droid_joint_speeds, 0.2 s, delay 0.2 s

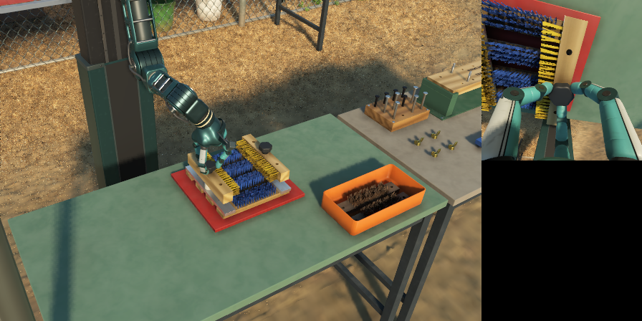R joints 7 9 93 38 -90 110, 453 23 126, -1 0 -100, -39 -92 0, 33, tips 0 -25 152, 21 12 152, -22 12 151. Torso joints 834. Base. Camera 1438 -613 1044, -63 48 -61, 58 81 4

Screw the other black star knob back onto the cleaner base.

[-0.31, -0.17, 0.20, -1.11, 0.64, 1.90, 0.86, 0.000, -0.069, 0.029, 0.078, 0.049, 0.040, -0.081, 0.049, 0.040, 0.000, 0.000, 0.000, 0.00]
